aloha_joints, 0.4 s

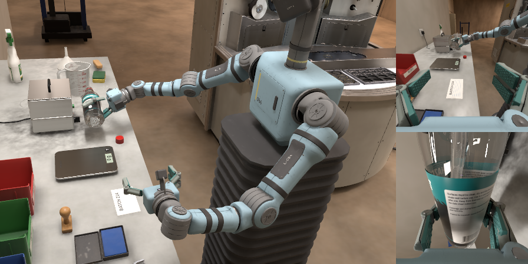R joints 39 38 31 -72 45 -3, 610 -473 118, 93 23 -28, -26 -10 -96, 70. L joints 39 14 66 92 -95 105, 493 89 211, 7 -98 -18, -100 -7 0, 120. Torso joints 431. Camera 676 873 870, -32 -79 -53, -94 32 9
[0.681, 0.252, 1.145, 1.612, -1.653, 1.825, 1.00, 0.680, 0.657, 0.540, -1.263, 0.783, -0.048, 0.58, 0.431]

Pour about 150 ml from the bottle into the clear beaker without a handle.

[0.677, 0.255, 1.151, 1.615, -1.652, 1.828, 1.00, 0.659, 0.664, 0.579, -1.259, 0.777, -0.020, 0.53, 0.431]
